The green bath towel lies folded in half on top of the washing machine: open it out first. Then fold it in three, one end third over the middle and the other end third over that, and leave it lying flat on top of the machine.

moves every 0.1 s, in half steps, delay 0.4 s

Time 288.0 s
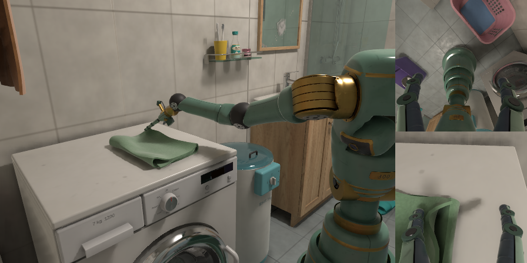C518 R456577517440564548562500578083t500450597i500550597e537556466 L605546332500600500400500507083t500550596i500451597e663526339

R513502515
R511502514
R509502513
R507504512
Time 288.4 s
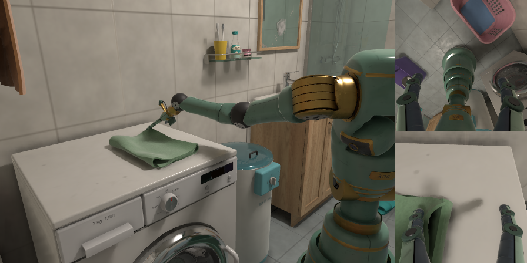C518 R458578520440564548562500578083t500450597i500550597e537556467 L605546332500600500400500507083t500550596i500451597e663526339

R506504510
hold
hold
hold
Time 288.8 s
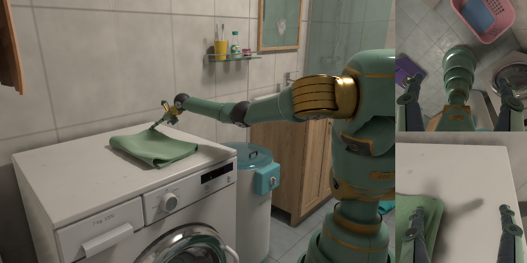C518 R460579523440564548562500578083t500450597i500550597e538555467 L605546332500600500400500507083t500550596i500451597e663526339

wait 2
R504488500
R507476499
R510464498
R512458497
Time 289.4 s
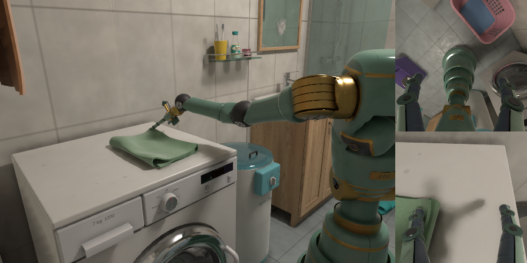C518 R460579524440564548562500578083t500450597i500550597e538555467 L605546332500600500400500507083t500550596i500451597e663526339

R516452494496498503500
R518448491494498504500
R521450488493498505500
R522452486493496505500
